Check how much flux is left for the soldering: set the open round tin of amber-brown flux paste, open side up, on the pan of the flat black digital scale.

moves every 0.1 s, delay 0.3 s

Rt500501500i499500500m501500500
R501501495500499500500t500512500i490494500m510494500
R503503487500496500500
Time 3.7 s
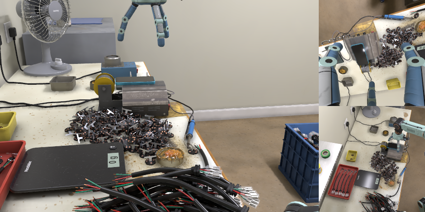C521 R492538481501600500442500419142t500418647i571541647m429541647e576464459

R506505478500493500500t500510499i491495499m509495499
R508507470500491501500t500507499i491495499m509495499
R510509462500491501500t500506500i490495500m510495500
R511511454500491501500t500506500i490494500m510494500
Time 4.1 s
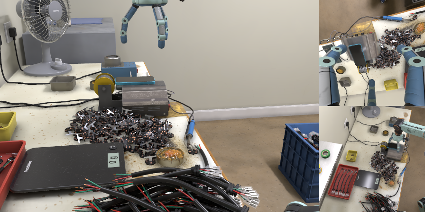C521 R493539477501600500445500416126t500429647i561535647m439535647e576463458

R512513450500490501500t500506500i495497500m505497500
R513515450500490500500t500507500i496497500m504497500
R513516451499490500500t500508500i497498500m503498500
R512518451499490500500t500501501i493496500m507496500
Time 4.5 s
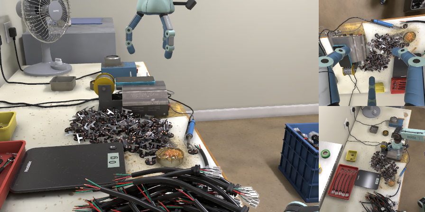C521 R498543460499600501457500410104t500437647i550529647m450529647e581458452

R512519452499490501500t500512500i477487497m523487497
R511521453499491501500t500502500i500501500m500501500
R511525455499491501500i506503500m494503500
R511529457500490500500
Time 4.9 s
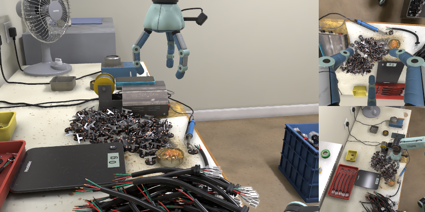C521 R503551438498600501472500404091t500443647i545526647m455526647e584455446

R509531464500490500500
R507532473499490501500i502501500m498501500
R505529482499492501500
R503525490500493501500
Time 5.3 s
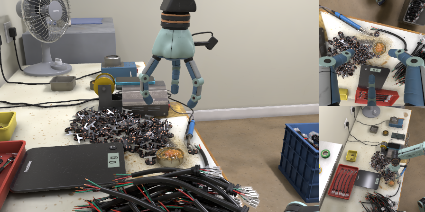C521 R508562418498600501486500401090t500446647i546526646m454526646e583456440

R501518496
R500510499499498500500
R500504500
R500501500
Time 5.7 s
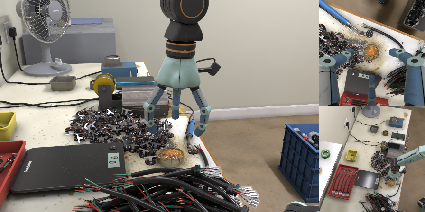C521 R509574412497600500498500400092t500446647i547527646m453527646e578459436

hold
hold
R499508498t500505500i495498500m505498500
R499516496500499501500
R499523496t500505500i495498500m505498500
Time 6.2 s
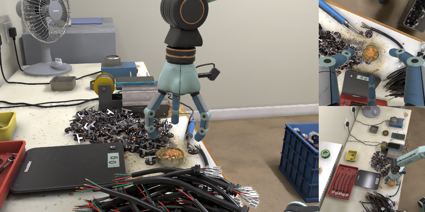C521 R509576411497600499499499400092t500446647i547527646m453527646e577460435

R500526498500499500500t500503500i496497500m504497500
R500524500t500511498i487492498m513492498
R500519500t500504500i495497500m505497500
R500512500t500498500i502501500m498501500
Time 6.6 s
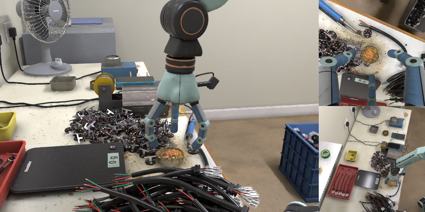C521 R509582410496600499500499400083t500451647i543525646m457525646e574463434

R500507500i507504501
R500504500m495503500
hold
hold
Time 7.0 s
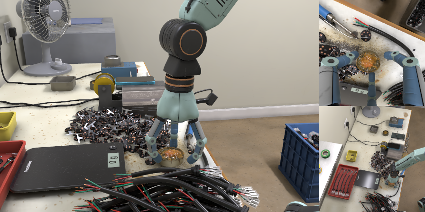C521 R509590410496600499501499400070t500456646i536521646m464521646e569467433

hold
Rt500505500i496497500m504497500
hold
Rt500505500i496498500
Rt500505500i495498500m504498500
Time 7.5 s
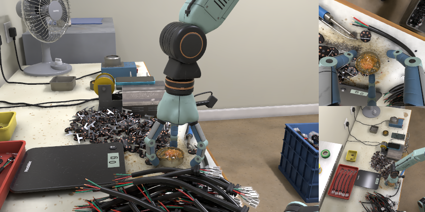C521 R509592410496600499501499400079t500452646i541524647m459524646e569467433

Rt500505500i495498500m504498500
Rt500505500i496497500m504498500
Rt500499500i496497500m499500500
Ri496497500
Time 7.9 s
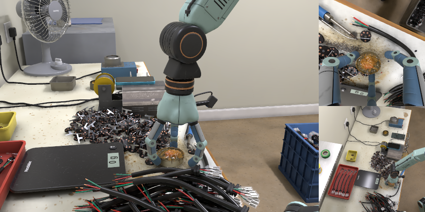C521 R509591410496600499501499400067t500459647i536521647m463521646e569467433

Ri495498500
Ri495498500
Ri495498500
Ri496497500
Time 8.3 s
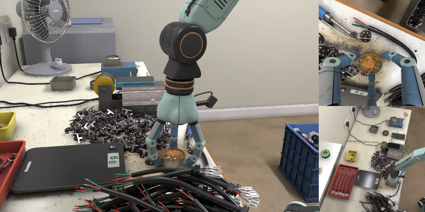C521 R509591410496600499501499400063t500459647i531518647m464521646e569467433

Ri496497500
Ri496497500
Ri495497500
Rt500501500i499499499m501500500
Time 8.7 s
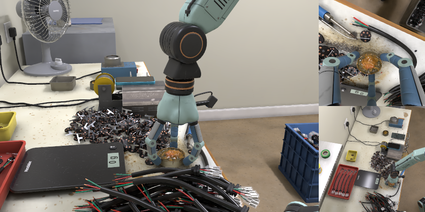C521 R509591410496600499501499400060t500459647i526515647m463521646e569467433

Rt500506499i493496497m508496499
Rt500511498i488493494m514492497
Rt500514496i484491492m518490495
Rt500513497i485492493
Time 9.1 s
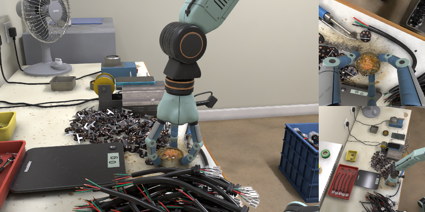C521 R509591410496600499501499400058t500459647i523513647m463521646e569467433

hold
hold
R500493500
R500486500m516490496
R499478500
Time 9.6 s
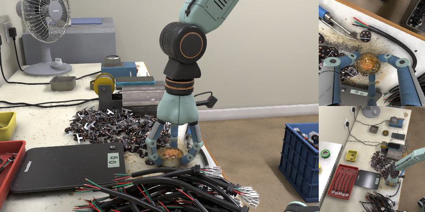C521 R509592410496600499501499400054t500461646i522512645m465520646e569467433

R496472499
R483470496
R468474493
R458485491
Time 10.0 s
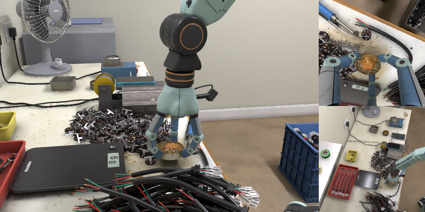C521 R509586410496600499501499400054t500461646i522512645m465520646e572465434

R454495491
R452500490500500501500
R452502490
R452503490
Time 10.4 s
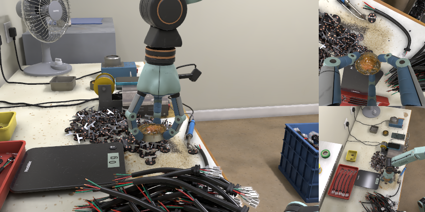C521 R497575407496600499500499400054t500461646i522512645m465520646e569467432

R451505490i485493494m515489495
R456509491
R463514493
R474516495
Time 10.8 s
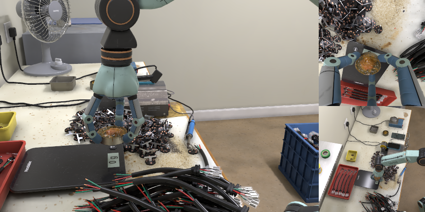C521 R475576403496600499501499400054t500461646i522512645m465520646e556484427

R483517496
R490512498
R495507499
hold
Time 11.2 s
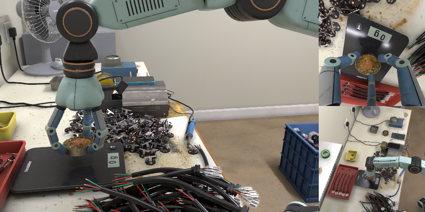C521 R460581400496600499500499400054t500461646i521512646m465520646e546509421

R499500500500500501500
hold
Rt500513497i487493495
hold
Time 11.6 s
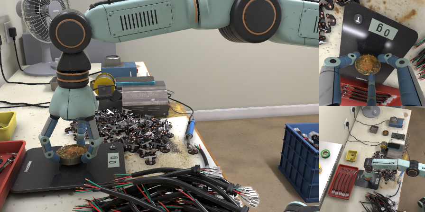C521 R457585400496600499500499400054t500461646i521512646m465520646e544517420

R500500500
R500503500
R500507500
R500507500
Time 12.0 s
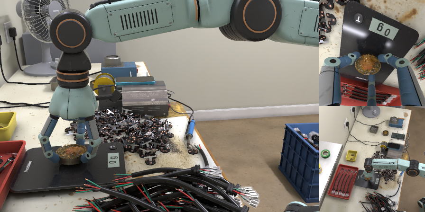C521 R457585400495600499500499400054t500461646i521512646m465520646e544516420

R500504500
R500502500
hold
hold
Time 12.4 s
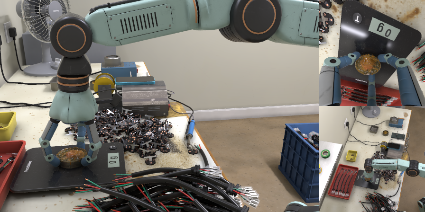C521 R457587400495600499500499400054t500461646i521512646m465520646e544517420

Rt500506498i493496497m508495498
R500500500t500499500i499500500m501500500
R500499500t500498500i502501500m498501500
Rt500496500i504502500m497502500
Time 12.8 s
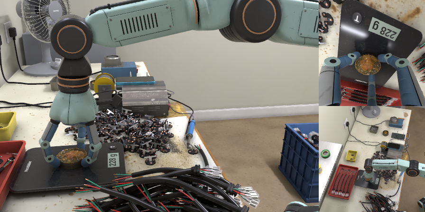C521 R457587400495600499500499400054t500461646i521512646m465520646e544517420

R499499500t500490500i515509500m492505500
R499498500t500485500i523514500m487508500
R500495500t500492500i519511500m492505500
R501489500m498501500
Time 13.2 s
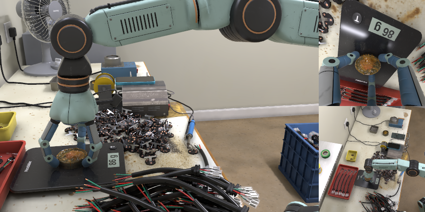C521 R457587400495600499500499400059t500458646i523513646m462521646e544517420

R502481500m502499500
R505474501
R513468503
R521465505
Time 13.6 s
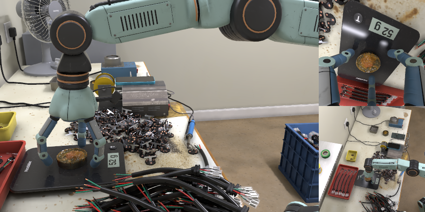C521 R457585400495600499500499400090t500447646i544525646m453527646e544516420

R524468506
R522473505
R517480503
R512487502
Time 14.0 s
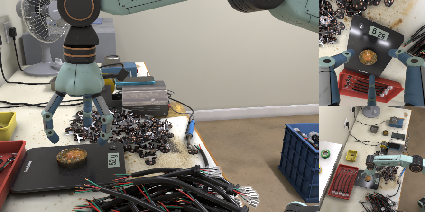C521 R462572401495600499500499400089t500447646i545526646m454526646e549499423

R506493501
hold
hold
hold
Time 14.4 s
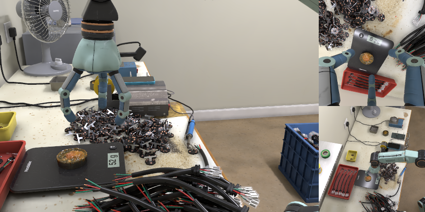C521 R470562402495600499500499400089t500447646i545526646m454526646e556485426

hold
hold
hold
hold
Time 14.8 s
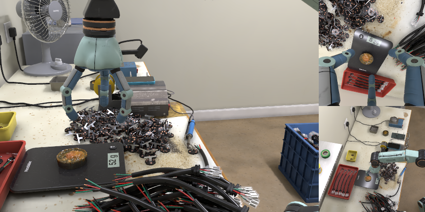C521 R470562402495600499500499400089t500447646i545526646m454526646e556484426

hold
hold
hold
hold
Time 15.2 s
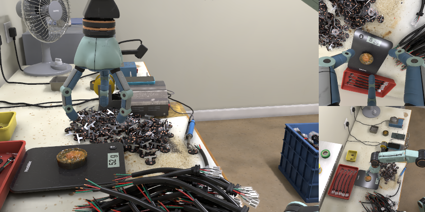C521 R470562402495600499500499400089t500447646i545526646m454526646e556484426

hold
hold
hold
hold
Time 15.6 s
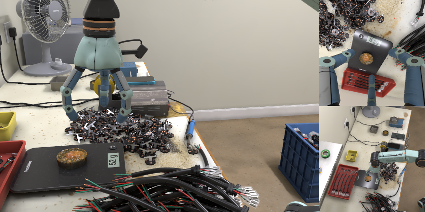C521 R470562402495600499500499400089t500447646i545526646m454526646e556484426

done
